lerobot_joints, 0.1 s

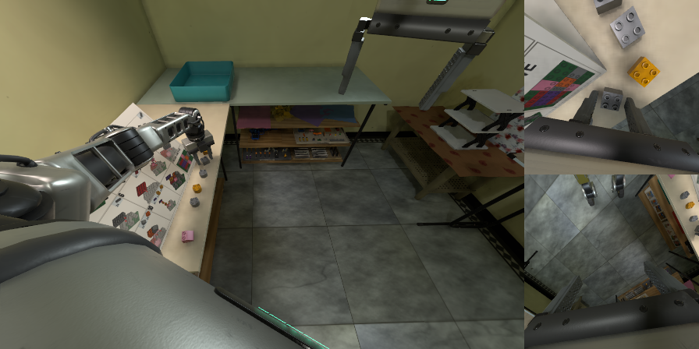R joints 104 12 -72 77 -80 113 -110, 444 -24 1219, 0 0 -100, 0 100 0, 110. L joints 50 42 -49 36 -116 74 50, 497 494 801, 0 0 -100, 89 -45 0, 48. Torso joints 479. Base. Head 25 50. Camera 110 33 1348, 58 27 -77, 42 -91 0
{"right_j1.pos": 104.0, "right_j2.pos": 11.8, "right_j3.pos": -71.6, "right_j4.pos": 77.4, "right_j5.pos": -80.3, "right_j6.pos": 113.4, "right_j7.pos": -110.1, "right_grip.pos": 100, "left_j1.pos": 50.4, "left_j2.pos": 42.5, "left_j3.pos": -48.7, "left_j4.pos": 35.7, "left_j5.pos": -116.3, "left_j6.pos": 74.3, "left_j7.pos": 49.8, "left_grip.pos": 44, "t1.pos": 479.1, "forward.pos": 0.0, "left.pos": 0.0, "turn_left.pos": 0.0, "pan.pos": 25.1, "tilt.pos": 50.0}

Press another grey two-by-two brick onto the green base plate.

{"right_j1.pos": 104.0, "right_j2.pos": 11.8, "right_j3.pos": -71.6, "right_j4.pos": 77.4, "right_j5.pos": -80.3, "right_j6.pos": 113.4, "right_j7.pos": -110.1, "right_grip.pos": 100, "left_j1.pos": 50.4, "left_j2.pos": 42.5, "left_j3.pos": -48.7, "left_j4.pos": 35.7, "left_j5.pos": -116.3, "left_j6.pos": 74.3, "left_j7.pos": 49.7, "left_grip.pos": 0, "t1.pos": 479.1, "forward.pos": 0.0, "left.pos": 0.0, "turn_left.pos": 0.0, "pan.pos": 25.0, "tilt.pos": 50.0}
